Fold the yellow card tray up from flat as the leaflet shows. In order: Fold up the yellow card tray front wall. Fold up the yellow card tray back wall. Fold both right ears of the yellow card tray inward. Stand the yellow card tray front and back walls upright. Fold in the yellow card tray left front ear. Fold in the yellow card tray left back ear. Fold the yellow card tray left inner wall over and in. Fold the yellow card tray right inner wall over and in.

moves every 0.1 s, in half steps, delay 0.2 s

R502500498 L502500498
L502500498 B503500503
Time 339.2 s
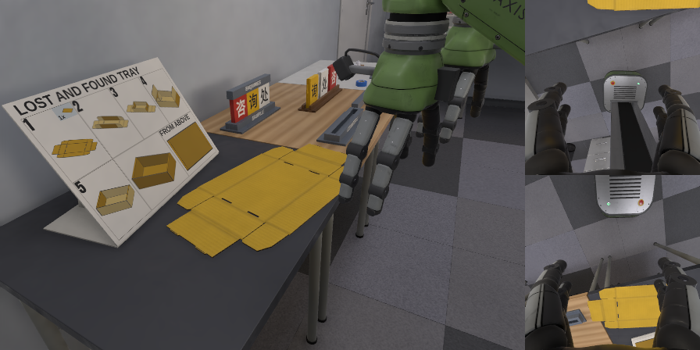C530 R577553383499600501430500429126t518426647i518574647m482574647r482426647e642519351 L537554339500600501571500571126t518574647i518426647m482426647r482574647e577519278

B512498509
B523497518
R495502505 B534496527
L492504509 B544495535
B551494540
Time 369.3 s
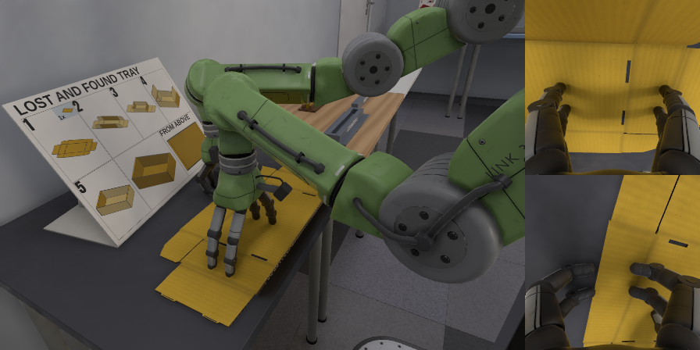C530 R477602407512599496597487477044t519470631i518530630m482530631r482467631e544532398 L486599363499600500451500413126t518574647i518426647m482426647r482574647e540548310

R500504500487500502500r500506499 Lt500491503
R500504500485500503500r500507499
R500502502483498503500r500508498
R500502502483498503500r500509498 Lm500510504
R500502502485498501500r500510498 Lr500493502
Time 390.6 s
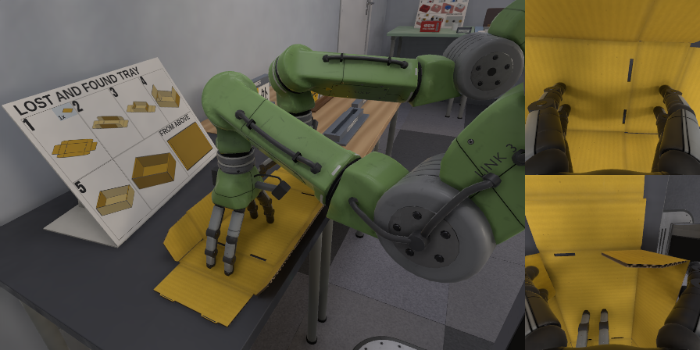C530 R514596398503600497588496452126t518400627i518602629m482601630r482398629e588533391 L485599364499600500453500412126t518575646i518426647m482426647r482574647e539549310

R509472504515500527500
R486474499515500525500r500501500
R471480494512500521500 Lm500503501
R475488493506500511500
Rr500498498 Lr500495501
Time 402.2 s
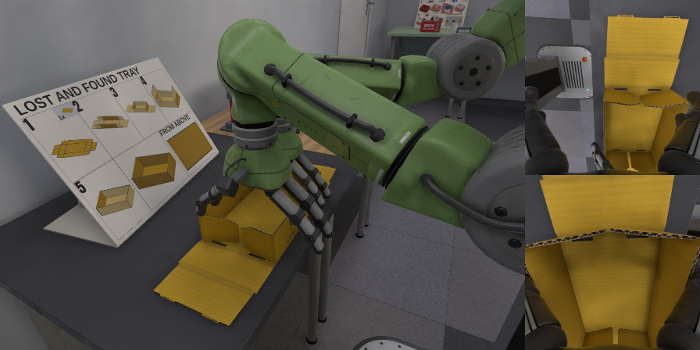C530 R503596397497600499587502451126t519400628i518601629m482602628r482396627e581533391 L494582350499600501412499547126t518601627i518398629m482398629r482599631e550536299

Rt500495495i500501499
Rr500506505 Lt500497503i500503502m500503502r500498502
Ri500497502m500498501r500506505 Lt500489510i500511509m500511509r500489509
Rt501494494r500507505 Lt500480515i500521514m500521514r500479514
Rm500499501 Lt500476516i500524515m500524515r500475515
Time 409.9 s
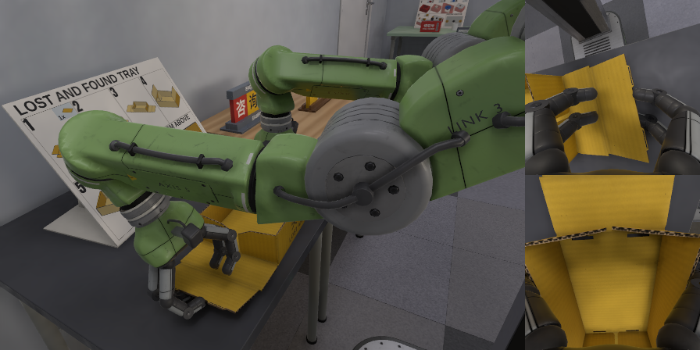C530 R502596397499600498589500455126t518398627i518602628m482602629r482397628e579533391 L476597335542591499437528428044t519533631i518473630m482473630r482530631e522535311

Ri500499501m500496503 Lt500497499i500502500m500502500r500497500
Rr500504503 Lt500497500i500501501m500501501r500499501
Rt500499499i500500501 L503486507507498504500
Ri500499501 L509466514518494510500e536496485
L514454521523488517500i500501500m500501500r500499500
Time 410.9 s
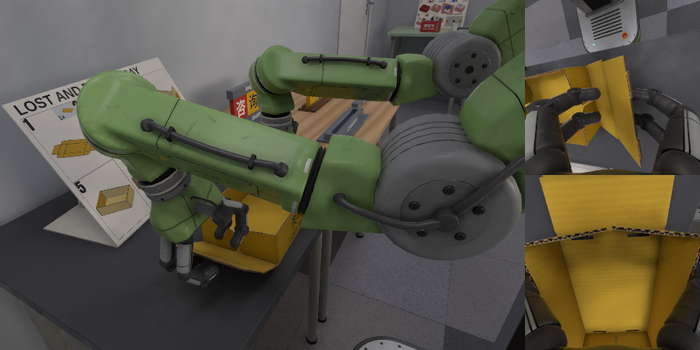C530 R502596397499600498589500455126t519399627i518603628m482602629r482399629e579532391 L479586341526595519441531425036t519528631i518476630m482476630r482527631e535538306

Rt499499499 L522474564498484510500r500500499
Ri500497502 L524486572495486507500r500498499
Rm500494505 L526500575491486504500
Ri500499501 L526512573491488504500r500498499
Rt500499499 L528522565491494504500r500498500
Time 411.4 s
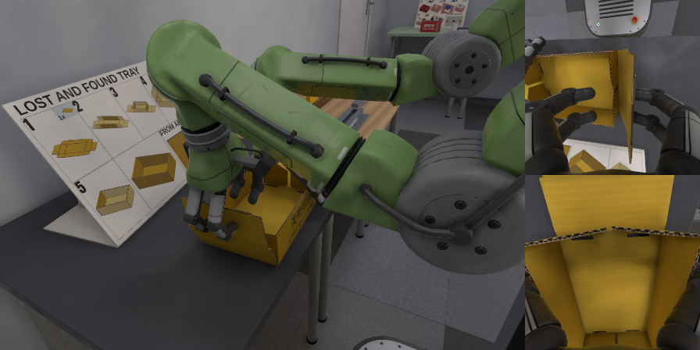C530 R502596397499600498589500454126t518399627i518601629m482604627r482397628e579532391 L485579357511597520452523415044t519530630i518470631m482471631r482533630e540542307

Rm500494505 L526530554491498504500
Ri500499501 L520530541t499497500
Rt501499499r500504504 L512518523r500498501
Rm500494505r500505504 L500496498
L487470473t500499500r500498501
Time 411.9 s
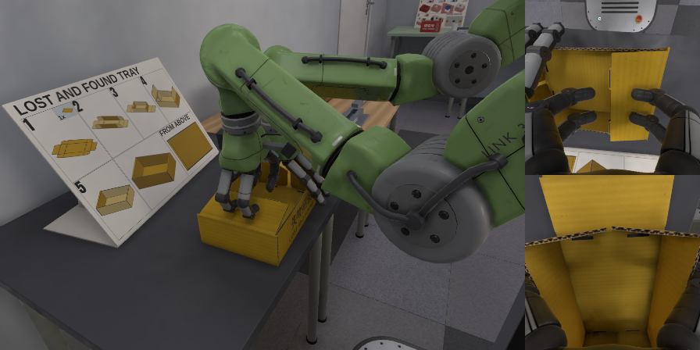C530 R502596397499600498589500455126t518399627i518602629m482603628r482397628e579532391 L492584372506599512456513411044t519530630i518470631m482471631r482532630e538544312

L477456451504500499500
Rm500493505r500505504 L472456437505500497500
Rt500500499 L457462420504500493500t500501500
L436464400502500488500
Rm500495504 L428476392505500485500r500501500
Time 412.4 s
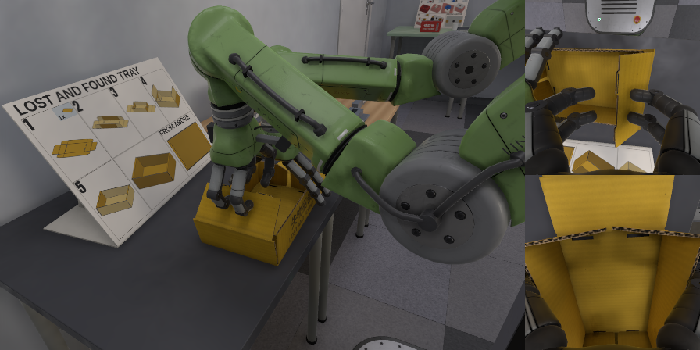C530 R502596397499600498589500455126t519398627i518603628m482602628r482398628e579532391 L488577364507599515456516412043t518529630i518470631m482471631r482529631e539542309

Rm500496503 L435492397510500482500
Rt500498498 L445512405514498480500
Rm500496503 L456532414518498481500
Rt500497498m500497503 L470534437515498487500
Rt500497497 L486518469507498495500
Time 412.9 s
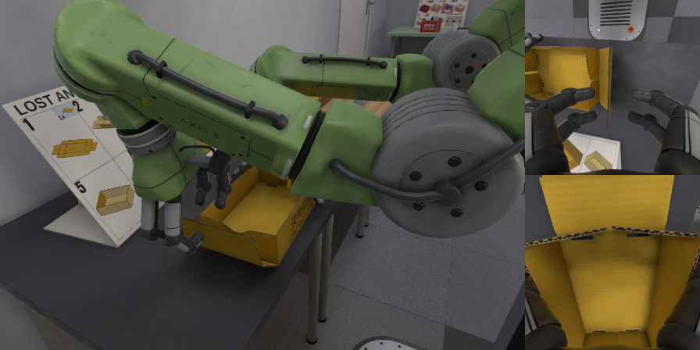C530 R502596397499600498589500455126t519400628i518603628m482601629r482398628e579532391 L473573339522595523460530413044t518530630i518470631m482471631r482530631e531532306

hold
Rt499497497i500497502m500495504 L500500500
hold
Rt500495496 L506518501505500497500
Rm500495504 L518550502512496492500e513522495
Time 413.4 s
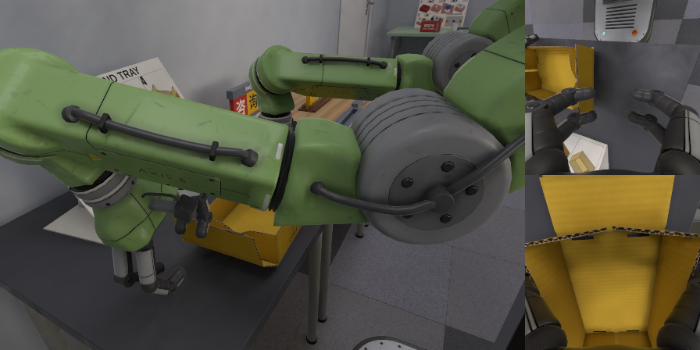C530 R502596397499600498589500455126t519401628i518603628m482603628r482398629e579532391 L469577330527591530463539415044t518530630i518470631m482471631r482530631e528532304

Ri500499501 L531560516518494491500
Rt500496496 L544546546518496493500
Ri500500501 L548526565515498495500
Ri500499501 L544512568511498494500
Rt500495495 L535506562511498494500
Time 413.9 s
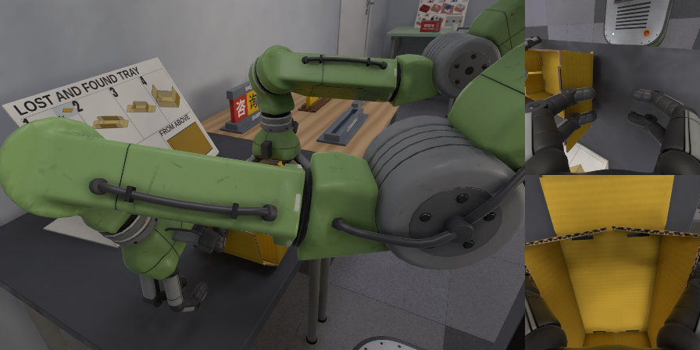C530 R502596397499600498589500455126t518400628i518602629m482602628r482398628e579532391 L476587335531586541468550419044t518530630i518470631m482471631r482530631e532538304

L528506555511498494500
Ri500497503 L523506549511498496500m500499500
L519502547509500498500
Rt500495494i500497503 L516498542
Ri500495504 L516498540m500495503
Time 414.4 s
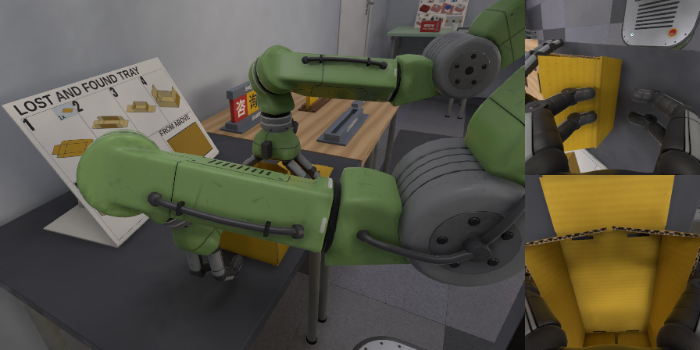C530 R502596397499600498589500455126t518400628i518603628m482602628r482398628e579532391 L485590351534580550472559424044t518530630i518470631m482471630r482530631e538543304

L515500536m500492505
Rt500494494 L511504525498500500500m500492505
Ri500496503 L505506513491500506500
Rt500493493i500496503 L505508507481502515500m500496503
Rm500496504r500504503 L507512505476504520500
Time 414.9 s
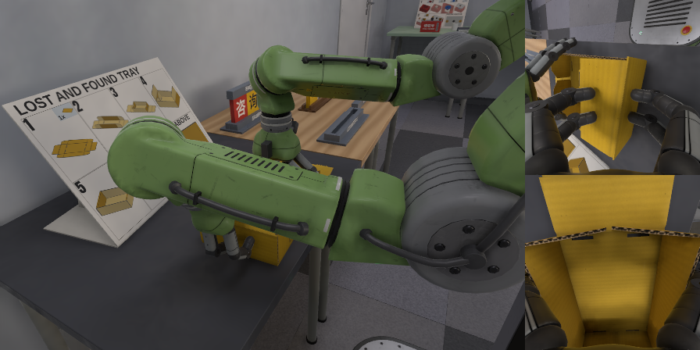C530 R502596397499600498589500455126t518401628i518602628m482602628r482398628e579532391 L489589360534579551472561426044t518530630i518470631m482470630r482530631e540546305

Rt500493493 L509512506473504525500
Ri500498502 L509514504470502527500t501498501m500500501
Rt500493493 L512516500469500524500m500501501
Ri500498502m500493506 L513518498471500525500m500502500
Rm500492507 L512520500473500525500m500503500
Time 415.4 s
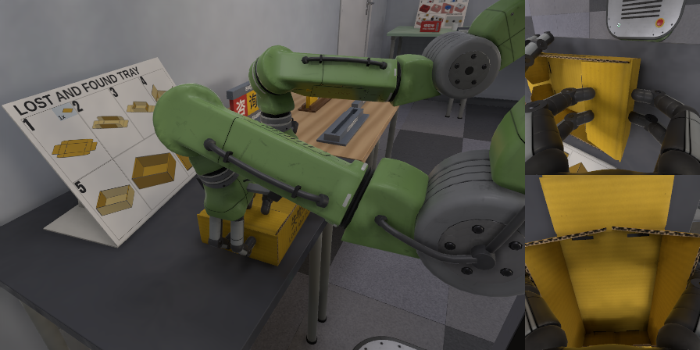C530 R502596397499600498589501454126t518400627i518602629m482605627r482398629e579532391 L490591361518593532461537416045t518531631i518470631m482466632r482531631e544546304

Rm500491507r500503502 L513520498473500525500m500503499
Rt500493493 L511518498475498525500t500498499r500498499
Rm500491507r500502502 L506514499482498521500
Ri500496503 L504510499490498510500t500497499m500501499
hold
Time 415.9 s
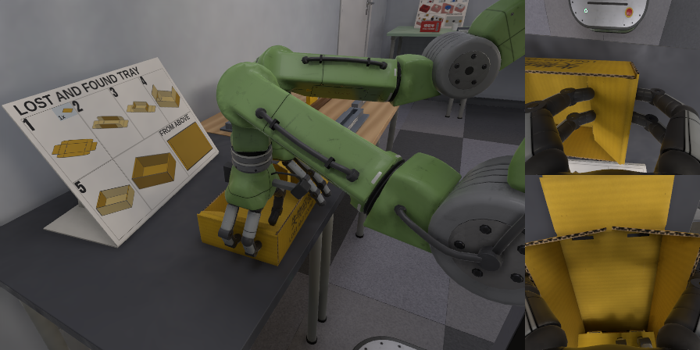C530 R502596397499600498589501454126t518399627i518603628m482603628r482399629e579532391 L492594360495600508456505410045t519531631i518470630m482469632r482531631e548546301

Ri500496503
Lr500497500
L500506498500500502500t499498500i500500501m500505500r500499500
Rm500494505r500505504 L501508494501500504500r500500501
Rt500493494i500498502 L500508492501500506500t500499500m500505500
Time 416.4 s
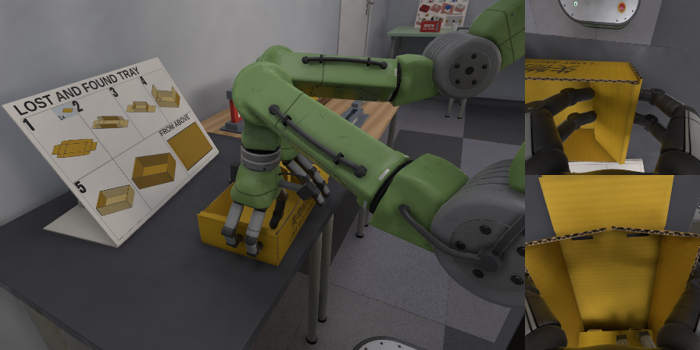C530 R502596397499600498589500454126t518399627i518601629m482602629r482396627e579532391 L492595360490599505457500410045t519531631i518470630m482470631r482531631e548546301

L498508491503500507500i500501500m500501500r500499500
L496508491503500507500t500496499i500507498m500506498r500493498
Rr500505504 L496508489501500506500
L494508489501500506500t500496499
Rt500495494 L496508489503500507500t500497499i500505499m500505498r500497499
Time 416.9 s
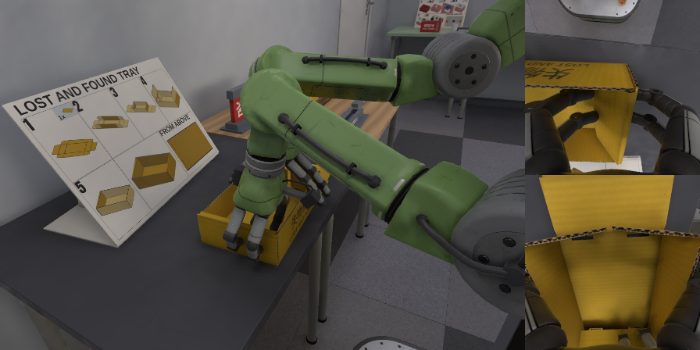C530 R502596397499600498589500454126t518398627i518603628m482602628r482397628e579532391 L492596358485599507457500410042t518528630i518470630m482475631r482528630e551546298

Rr500505504 L496506491503500507500
Rt500496494 L496506491501500506500t500498500i500505499m500505499r500498500
Rt500495494 L496506491500500508500t500498500r500498500
L496506489503500507500t500498500i500505499m500505499r500498500
Rt500494494 L496504491501500504500t500498500i500505499m500505499r500497500
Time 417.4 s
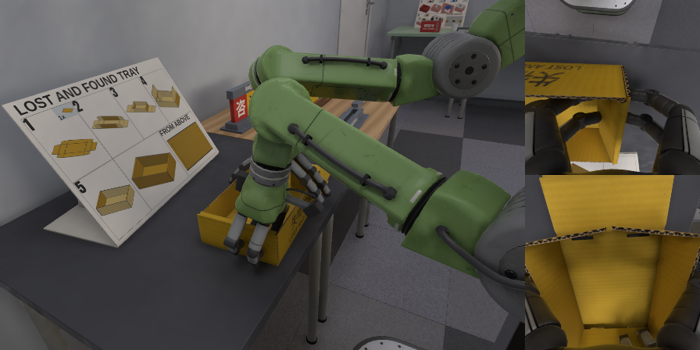C530 R502596397499600498589500454126t518400627i518603628m482602628r482397628e579532391 L491598357480597510457500410033t518524629i518474629m482478629r482523629e554547294

Lt500498500m500505499e505508495
L497502495500500502500t500497500i500505499m500506498r500497499
Lt500496500i500506499m500507498r500496499
Lt500496499i500507498m500508497r500495499
Ri500496503 Lt500496499i500507498m500509497r500495499
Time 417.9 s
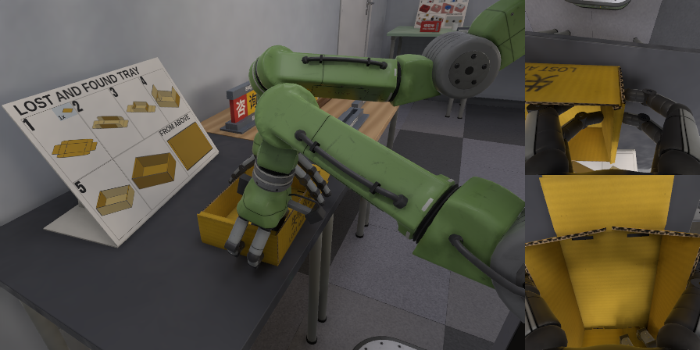C530 R502596397499600498589500454126t518400627i518603628m482602628r482397628e579532391 L491598356477597511457500410026t518520629i518478629m482481630r482520629e556547292

Lt500496498i500508497m500510496r500494498
Lt500496499i500508497m500510496r500494498
R504508501 Lt500495499i500508498m500510496r500493498
R504488501 Lt500495499i500507498m500510496r500493498
R502462502r500505505 Lt500494498i500507498m500510495r500492497
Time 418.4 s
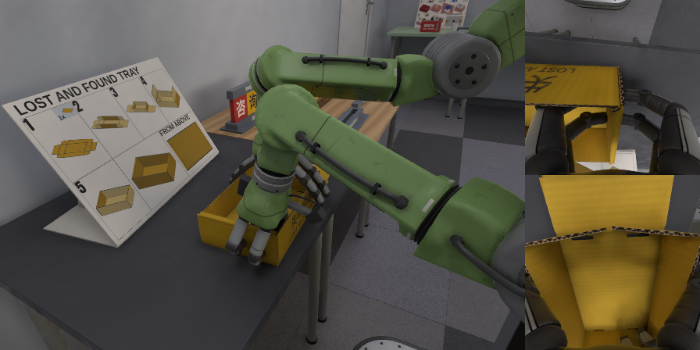C530 R502596397499600498589500454126t518400627i518601629m482602628r482397628e579532391 L491598355477597511457500410012t518515628i518486627m482487629r482514627e556547292

R502434502t500496497i500499501 Lt500494498i500506498m500510496r500491497
R502428500t500498498i500502498m500502498r500499499 Lt500494498i500506498m500511495r500490496
R502438500t500499499i500503498m500505496r500497497 Lt500494497i500507497m500512494
R500458500r500496496 Lt500494497i500508496m500513493r500489494
R498480500m500504497 Lt500493496i500509495m500514492r500488493
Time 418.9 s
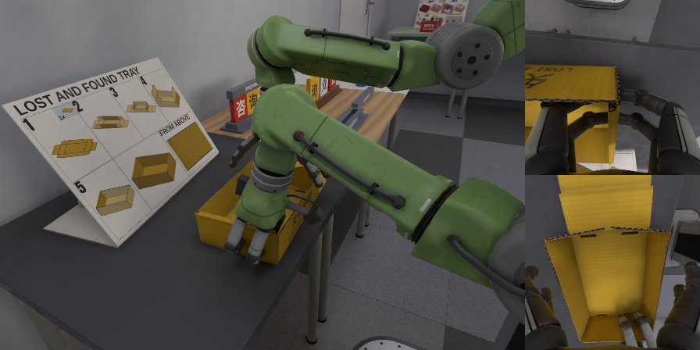C530 R502583398498600499589501454126t518400628i518600630m482597632r482401632e580528391 L490598355477597511457500410005t518511628i518490628m482490629r482511628e556547292

Li500510495r500487493
Lt500492495i500511494m500515490r500487492
Lm500516490r500486492
Lt500491494i500512493r500485490
R504500499 Lm500517489r500484490
R506498499 L502498498t500490494i500513492m500518488
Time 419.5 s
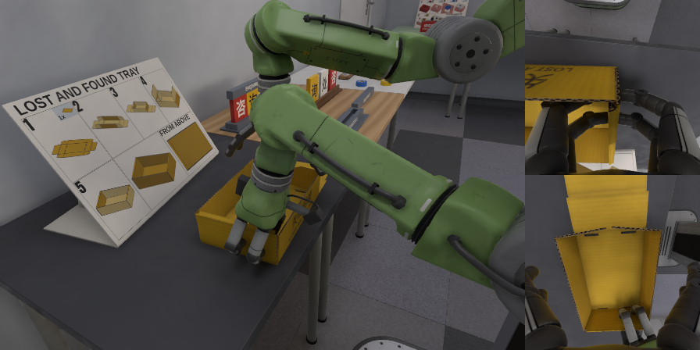C530 R502579398499600499589501454126t518400627i518602629m482602629r482398629e578526391 L490598355477597511457500410005t518511628i518490628m482490629r482511628e556547292

R504498499 Li500514492r500483489
L502500498t500489493i500515491m500519487r500482488
hold
Lt500488492i500516490m500520486r500481487
Li500517489m500521485
Rt500502503i500497503m500497503r500503503 Lr500480486
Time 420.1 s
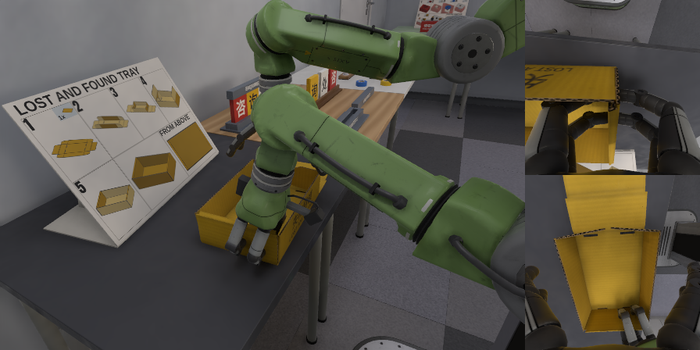C530 R503579398499600499589501454126t518400627i518602629m482602629r482398629e579526391 L490598355477597511457500410005t518511628i518490628m482490629r482511628e556547292

Rt500510510i500488509m500488509r500511509 Lt500487491i500518488m500522484r500479485
Rt500520516i500479515m500479515r500521515 Lm500523483
Rt500523516i500475515m500476515r500524515 Lt500486490i500519487r500478484
Rt500517510m500481510r500519510 Li500520487m500524482r500478483
Rm500489505r500511505
Lt501485489i500521486m500525481r500476482
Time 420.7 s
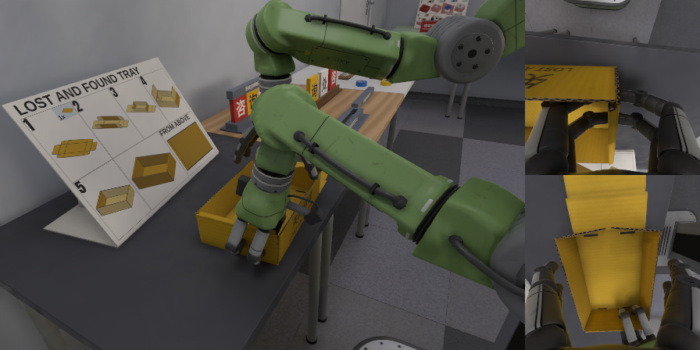C530 R503579398499600499589501454126t518420644i518581644m482582643r482419643e579526391 L490598355477597511457500410005t518511628i518490628m482490629r482511628e556547292

hold
hold
R492500488498520498500t500505500i500495500m500495500r500505500 Lt500486490i500519487m500524482r500478484
R480498478497542495500t500510500i500489500m500489500r500511500 Lt499489493i500515491m500519487r500482488
R469498469495560493500t500511500i500488500m500488500r500512500 Lt499491495i500512494m500516490r500485491
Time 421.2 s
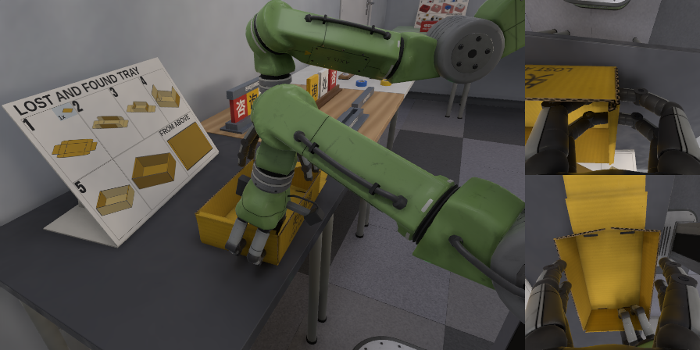C530 R502579397499600499588500453126t518426647i518574646m482574646r482426646e579526391 L491598355477597511457500410005t519511629i518490628m482490629r482511628e556547292

R462500464493570495500t500509500i500489500m500489500r500511500 Lt499493495i500509495m500514491r500487492
R461502462491576494500t500507500i500488500m500489500r500511500 Lt500494496i500507496m500512492r500489493
R463500460491578496500t500506500i500495500m500495500r500505500 Lt500495496i500506497m500511493r500490494
R462500458490578498500t500506500i500495500m500495500r500505500 Lt500495497i500505498m500510494r500491495
R462500458488578500500t500501500m500498500r500502500 Lt500496497i500504498r500492495
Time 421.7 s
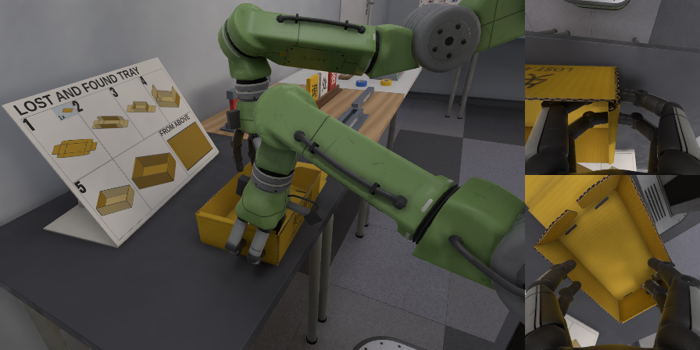C530 R492579387503600491537491408098t518442647i518556647m482556647r482444647e567520391 L490598355477597511457500410005t518511629i518490628m482490629r482511628e556547292

R463502460487578502500i500491500m500491500r500509500 Li500504499m500509495
R467508461489576502500i500498500m500498500r500502500 Lt500496498i500503499
R478516469491566502500t500502500 Lt500497498
R490520478493550503500t500504500i500503500 Lm500508495r500493495
R498514487495528503500
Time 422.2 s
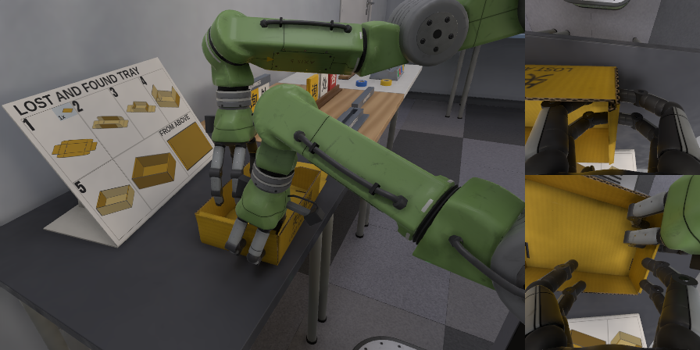C530 R483581377495598483475483405092t518443647i518551647m482551647r482449647e562518390 L490598355477597511457500410005t518511629i518490628m482490629r482511628e557547292

Rm500501500r500499500
Lm500508496r500493496
hold
R502500500
R502504502
R504508503
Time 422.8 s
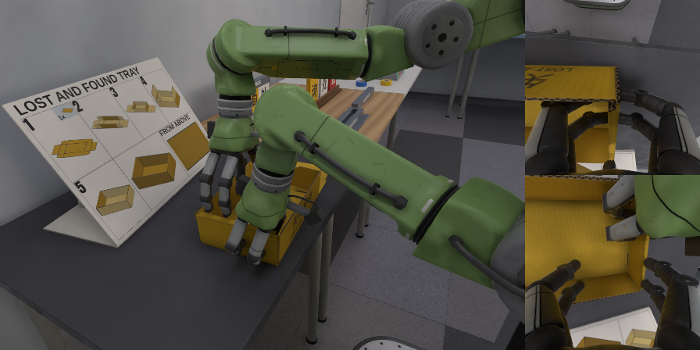C530 R482583375490598482458480411090t518447647i518553647m482553647r482447647e564519389 L491598355477597511457500410005t518511628i518490628m482490629r482511628e556547292

R504510503
R504512503
R504514503
R505522505
R507528507
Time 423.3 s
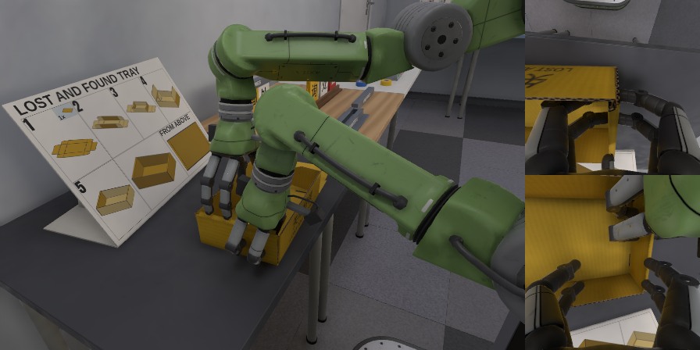C530 R482585376490598482459479411091t518447647i518554647m482554647r482447647e564520389 L491598355477597511457500410005t518511628i518490628m482490629r482511628e556547292

R507532507i500497501m500497501
R508536510i500494502m500494501
R510540512i500492502
R512546513i500488503m500489502
R513552515i500485503m500486503
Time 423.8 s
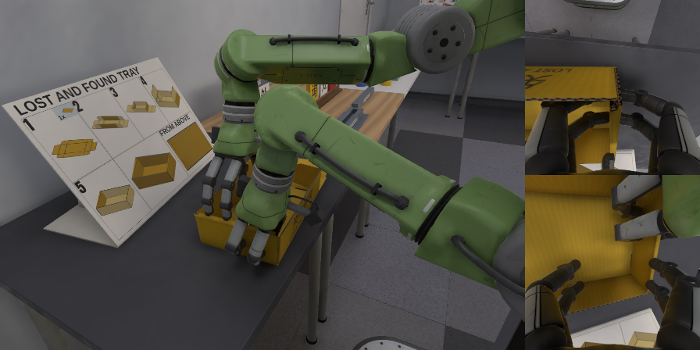C530 R482587377487597478460475412098t518447647i518561645m482560645r482447647e566522390 L491598355476597511457500410006t518511629i518490628m482491630r482512628e556547292

R514550513i500481504m500482503
R513548509i500476505m500477504
Ri500472505m500473504
Ri500469505m500471504
Ri500467505m500468504 Lm500508494
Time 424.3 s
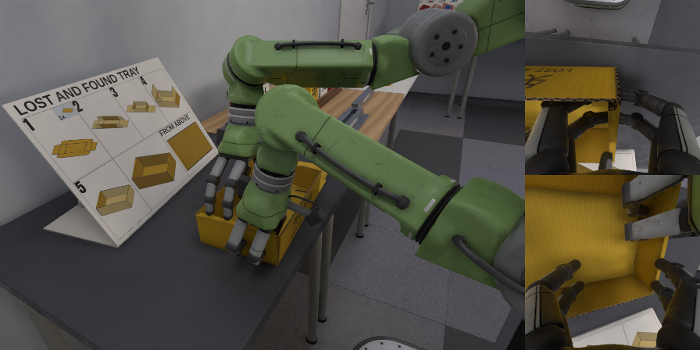C530 R483589379485595474462470413105t518447647i518568643m482567644r482447647e567523391 L491598355476597511457500410006t518511629i518490629m482490630r482512628e556547292

Ri500464504m500466503
R511546506i500463504m500465503
Ri500461503m500463502
Ri500459502m500462501
Ri500458501m500461500 Lt500497499
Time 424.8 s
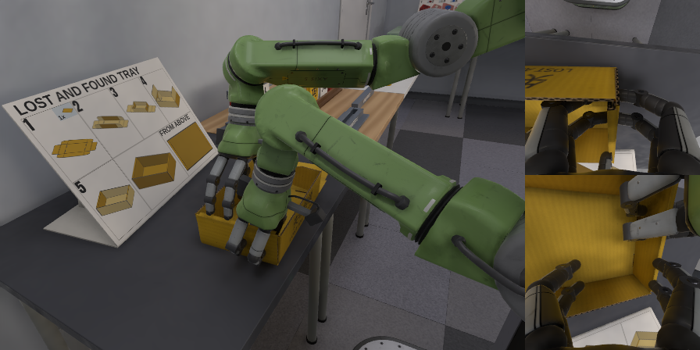C530 R483588379485595473462469413102t518447647i518565644m482564645r482447647e567523392 L491598355476597511457500410006t518511628i518489629m482490630r482511628e556547292

Ri500457501m500460500 Lm500509494
Ri500456500m500459499
Ri500455500m500458499
Ri500454499m500457498
Ri500454498m500457497
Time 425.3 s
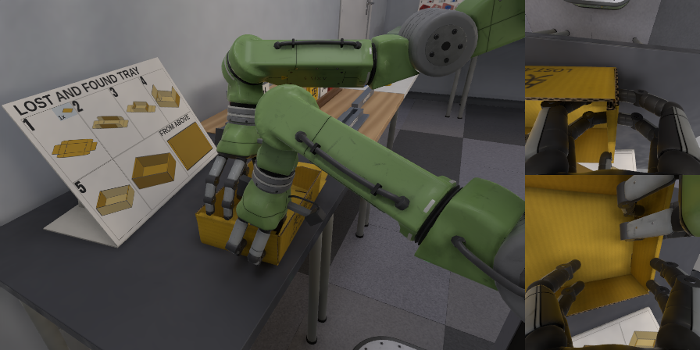C530 R482588378484595473462469413098t518447647i518561645m482560646r482447647e567523391 L491598355476597511457500410006t518511629i518489629m482490630r482511628e556547292

Rm500456497
Ri500454497m500456496
Rm500455496 Li500504497m500510493
L500496500t500499499i500503498m500506496r500497498
Ri500455497 L500492502t500499500i500501500m500501500r500499500
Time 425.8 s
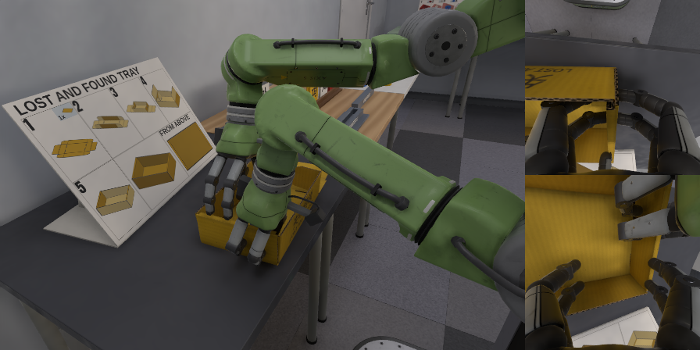C530 R482588377484595473462469413096t518447647i518559646m482558646r482447647e567523391 L491598355476597511457500410006t518511629i518489629m482490630r482511628e556547292

Ri500454496m500455495 L500486502t500501500i500499500m500499500r500501500
R517552518 L498480502t500502500i500499500r500502500
R518552514 L498480502t500503500i500498499m500499499r500503500
R518548512 L496482501t500503500i500498499m500499498r500504500
R518544510m500460496 L495488503t500508501i500492499m500492498r500509501
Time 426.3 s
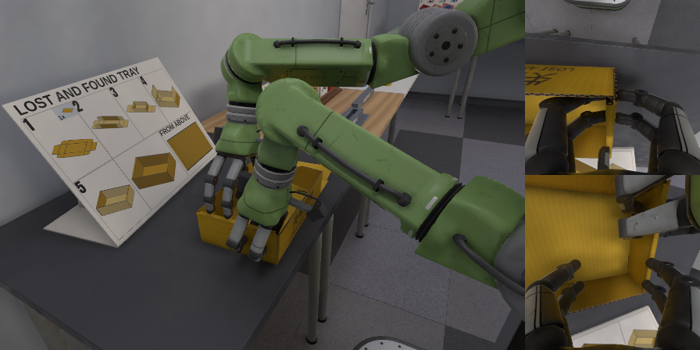C530 R482587378484595473462469413092t518447647i518555646m482553646r482447647e567523391 L491596355476597511457500410009t518511629i518487630m482486632r482511628e556547292

R515538507i500460496m500462496 Lt500513502i500485500m500485498r500514502
R512530500m500504502 Lt500518504i500481502m500480500r500519506
R509520498i500459497m500527504 Lt500517508i500481510m500481509r500520513
R509512498m500534504 Lt500517514i500486515m500487515r500517515
R507500495i500463497m500524500 L500500500t500517513i500484513m500487513r500518511
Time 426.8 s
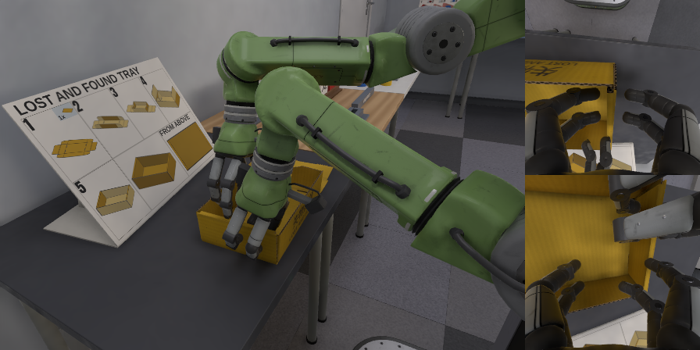C530 R482587377487596475459472413090t518447647i518553645m482518643r482447647e566522391 L491593355476597511457500410036t518525631i518473630m482473630r482525631e556546292

R497474493i500506502 Lt501517508i500483508m500483508r500519506
R498464498i500528504m500506499 Lt501517503i500481503m500481503r500519502
R502472498i500531503 Lt500519500i500481501m500480501r500519501
R504486499i500522500 Lt500516500i500482500m500481500r500519500
Lt500512501i500486500m500485500
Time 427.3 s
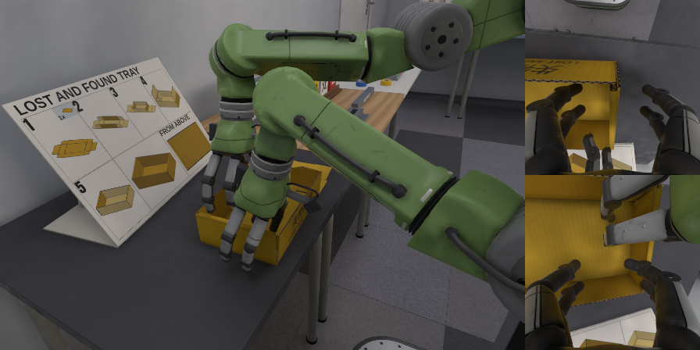C530 R482584376490598481458479412068t518447647i518531647m482552647r482447647e565520390 L490593355477597511457500410091t519553647i518446647m482447647r482555647e556546292

Ri500506499 Lt500507501m500492500
Lt500505500i500497500
Lt500503499
R504500503t500504500i500498500m500498500r500502500
R516498522500502500500t500509499i500492500m500492500r500507500
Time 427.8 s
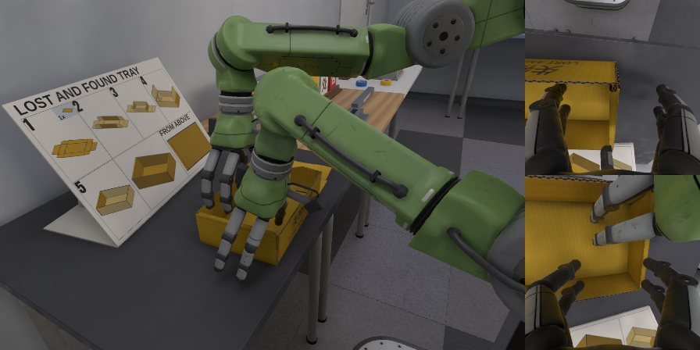C530 R482582376490598482459480411090t518447647i518553647m482553647r482447647e565519389 L490593355477597511457500410126t519573647i518426647m482426647r482574647e556546292

R532498545502504498500t500512494i500488496m500488496r500512496
R545500570504508499500i500488493m500488493r500512493
R553500590504508499500t500505495i500488487m500488487r500512488e546518515 Le500498500
R557500601505508497500t500506493i500489487m500489487r500511487e544520515 L496500507495500495500
R559498604505508497500t500510489i500496493m500496493r500504493e538510512 L491504516488500487500e461508541
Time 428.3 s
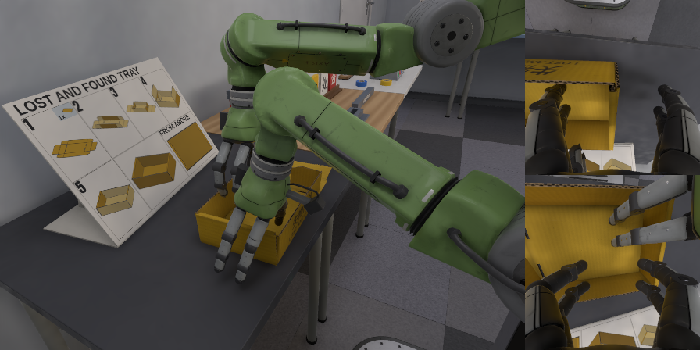C530 R488582385490598484456481412066t518459642i518541643m482541643r482459644e571519391 L490593355477597511457500410126t519574647i518426647m482426647r482574647e556546292

R559500602505510497500i500496496m500496496r500503495e535512509 L484506527483500482500e443508560
R560502598505510497500t500506499i500498500m500498500r500502500e529514506 L482508531482500478500e435500569
R560500598505510497500t500504505i500486495m500486495r500514495e524510505 L484506531484498478500e440490565
R560502596505508497500t500495504i500499499m500499499r500502499 L489508524485498483500e453490552
R559516591505508495500t500499496i500500499m500500499r500500499 L495514513492500490500e474496529
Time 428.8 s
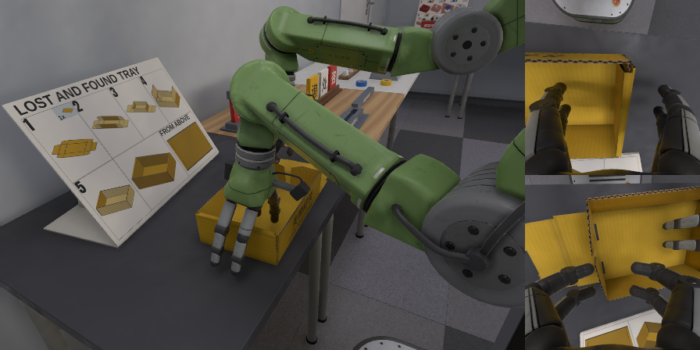C530 R504581412490599488448484416045t518470632i518531632m482531632r482468632e581523394 L488595360489599500457495410126t519574647i518426647m482426647r482574647e546547304

R555532584505508495500i500506501m500506501r500494501e501506504 L502524502e492506509
R543542570505508497500e502518509 L504532499e500506498
R533544551505506497500 L504534499
R516530530504504499500 L505534495
Li500503501
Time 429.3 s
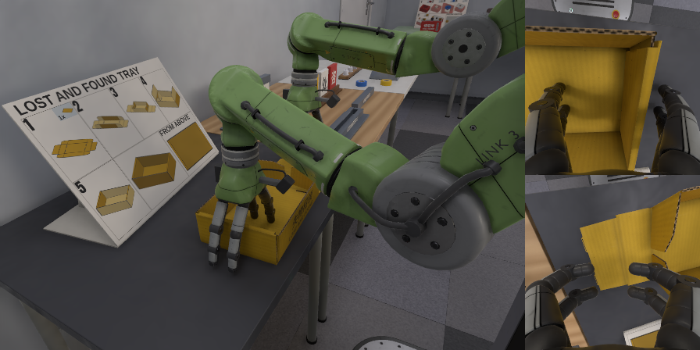C530 R518587435492599491442488420044t518470631i518529630m482529630r482471630e584526396 L486598364497600495457494410126t519574647i518424646m482425646r482574647e539546311

L507528497i500504502
Li500505502m500504502
R500502502 Li500505502m500504502
Li500506502m500504502
R500508502 Lm500504502
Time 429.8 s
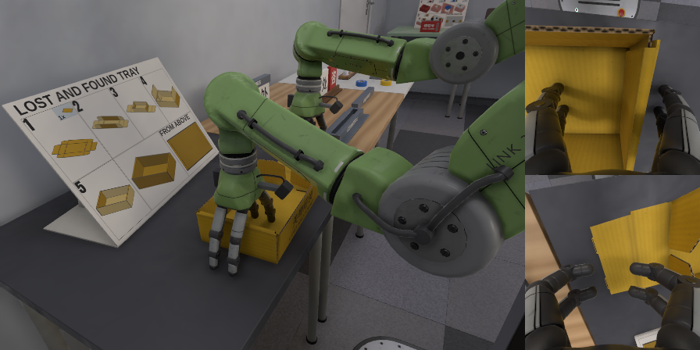C530 R521591439493599493440490421044t518470631i518530630m482530630r482470630e584528396 L486600364499600500456499410126t519574647i518423645m482424646r482574647e540546310

R499524504 Li500506503m500505502
R497538505 Li500507503
R496540509
R496536507 Li500507503m500505502
R497528504 Li500507503
